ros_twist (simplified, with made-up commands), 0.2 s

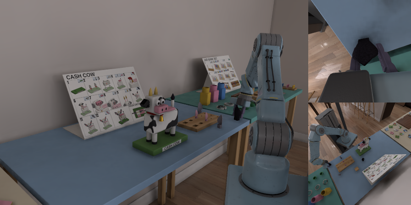R 145 -510 26, 14 18 -97, 78 -63 0, 36. Base. Camera 191 893 461, 29 -92 -27, -95 -31 2

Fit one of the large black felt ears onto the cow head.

twist: {linear: {x: 0.004, y: -0.004, z: -0.001}, angular: {x: 0.00, y: 0.00, z: 0.00}}
gripper: {position: 0.036}
cmd_vel: {linear: {x: 0.000, y: 0.000}, angular: {z: 0.00}}
